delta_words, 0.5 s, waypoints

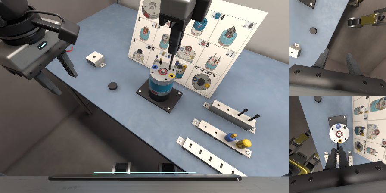R 73 202 275, 0 100 0, 51 0 86, 9. L -199 246 204, 0 100 0, -36 0 -93, 50. Base. Head 0 57. Camera 441, 0 84 54, 100 0 0

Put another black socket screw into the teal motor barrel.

R left 47 down 16 away 16 tipaway 0 close 9 L right 0 tipaway 0 B500500500 E500500
